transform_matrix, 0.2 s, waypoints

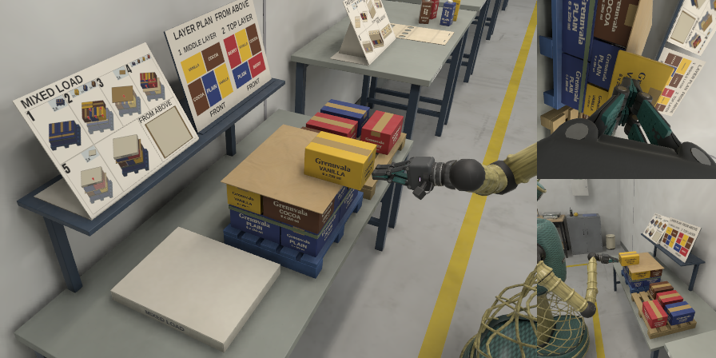R 592 261 288, 94 22 -26, 25 6 97, 0. Base. Camera 65 1311 1040, 55 -61 -56, -74 -67 0
matrix: -0.233 0.252 0.939 0.592 0.972 0.062 0.225 0.261 -0.002 0.966 -0.260 0.288; gripper: 0.000
base: 0.000 0.000 0.000

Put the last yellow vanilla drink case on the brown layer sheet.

matrix: -0.233 0.251 0.940 0.602 0.973 0.061 0.224 0.263 -0.001 0.966 -0.258 0.289
